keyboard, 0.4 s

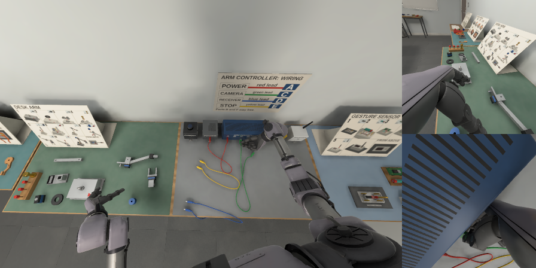R 270 812 314, -94 35 -3, 35 92 -17, 1, tips 14 38 124, 21 56 126, 5 53 125, -12 43 56, -28 40 50. L -416 663 23, 10 79 60, 99 -15 2, 96, tips 15 12 123, 26 -105 124, 5 -106 125, -16 -106 122, -40 -102 103. Base. Head -18 65. Camera 1656, 0 91 42, 100 0 0

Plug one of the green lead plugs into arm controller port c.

R> r2 w11 l1 x1 thumb 0 1 0
